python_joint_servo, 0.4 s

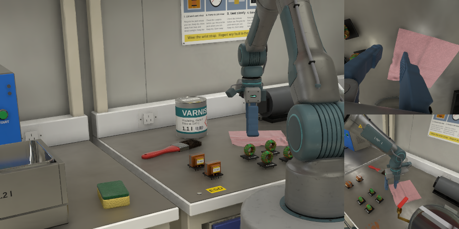R joints -24 30 103 1 48 101, 513 222 48, -3 -1 -100, 97 23 -3, 46. Torso joints 65. Camera -1033 0 490, 93 29 -24, 29 -95 -4
arm.servo_j([-0.427, 0.517, 1.805, 0.009, 0.846, 1.761])
arm.gripper.move(0.046)
torso.move(0.065)

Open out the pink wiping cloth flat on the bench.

arm.servo_j([-0.284, 0.531, 1.809, 0.002, 0.789, 1.622])
arm.gripper.move(0.049)
